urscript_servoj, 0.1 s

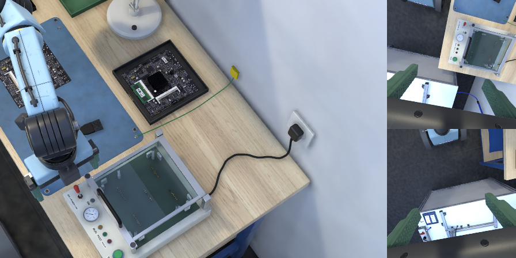R joints 124 3 -83 61 -63 113 -114, 422 9 557, 0 0 -100, 0 100 0, 110. L joints -20 125 28 89 122 -94 14, 404 449 455, 0 0 -100, 0 100 0, 110. Torso joints 455. Camera 853 347 1577, -32 30 -90, 57 82 6
servoj([2.1662, 0.0486, -1.4507, 1.0568, -1.0914, 1.9653, -1.9984]) # right
rq_move(0) # right
servoj([-0.3508, 2.1733, 0.4849, 1.5449, 2.1316, -1.6412, 0.2459]) # left
rq_move(0) # left
set_torso([0.455])

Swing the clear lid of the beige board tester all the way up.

rq_move(93) # left
